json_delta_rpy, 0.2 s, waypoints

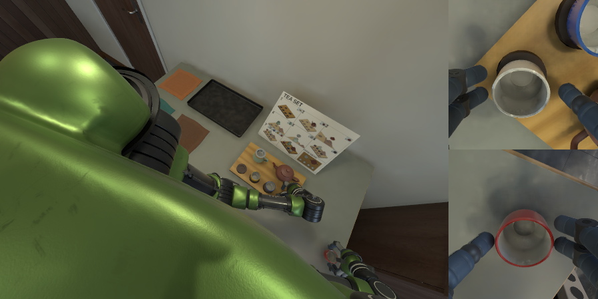R 260 -450 40, 0 0 -100, -89 -45 0, 57, tips 0 -37 146, 12 37 146, -12 37 146. L 358 -146 67, 0 0 -100, 75 66 0, 68, tips 0 43 145, 12 -42 146, -12 -42 147. Base. Head 37 65. Camera 80 35 893, 33 25 -91, 61 -80 0

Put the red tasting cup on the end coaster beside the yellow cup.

{"right": {"position": {"x": 0.0, "y": 0.0, "z": 0.1}, "grip": 0.40, "thumb": {"thumb_x": 0.0, "thumb_y": 2.0, "thumb_z": 0.0}, "index": {"index_x": 0.0, "index_y": -1.0, "index_z": 0.0}, "middle": {"middle_x": 0.0, "middle_y": -1.0, "middle_z": 0.0}}, "left": {"position": {"x": 0.1, "y": 0.0, "z": 0.1}, "thumb": {"thumb_x": 0.0, "thumb_y": 0.4, "thumb_z": 0.0}, "index": {"index_x": 0.0, "index_y": -0.5, "index_z": 0.0}, "middle": {"middle_x": 0.0, "middle_y": -0.5, "middle_z": 0.0}}, "base": {"forward": 0.0, "left": 0.1, "turn_left": 0.0}}
